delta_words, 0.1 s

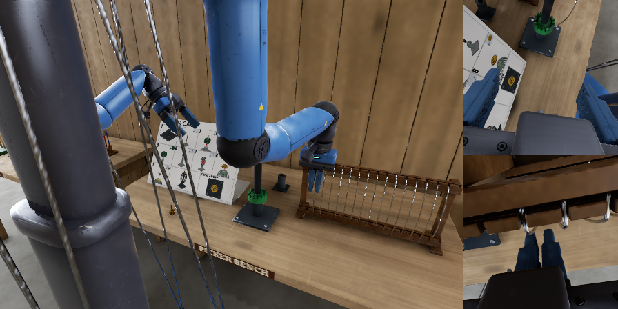R 241 403 671, 0 100 0, 89 0 -45, 9. L -151 252 813, 64 74 -21, -32 0 -95, 94. Base. Camera 1309, -1 40 92, 100 3 0

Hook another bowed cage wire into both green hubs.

R right 3 down 4 away 8 tipaway 0 open 1 L right 0 B500500500
